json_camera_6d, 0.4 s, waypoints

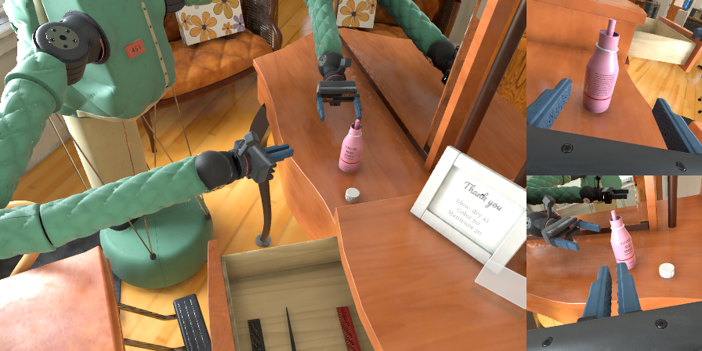R 56 -60 1020, 81 -24 53, 55 61 -57, 9. L 224 -173 1211, 3 84 -55, -100 2 -3, 95. Camera 841, 1 -71 -71
{"right": {"position": [0.056, -0.060, 1.020], "rotation": [0.189, -0.752, -0.631, 0.551, 0.613, -0.566], "gripper": 0.009}, "left": {"position": [0.224, -0.173, 1.211], "rotation": [0.017, -0.546, -0.838, -0.999, 0.017, -0.031], "gripper": 0.095}}

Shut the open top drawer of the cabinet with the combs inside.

{"right": {"position": [-0.034, -0.017, 0.989], "rotation": [0.296, -0.755, -0.585, 0.463, 0.649, -0.603], "gripper": 0.009}, "left": {"position": [0.217, -0.189, 1.214], "rotation": [0.017, -0.545, -0.838, -0.999, 0.014, -0.030], "gripper": 0.095}}
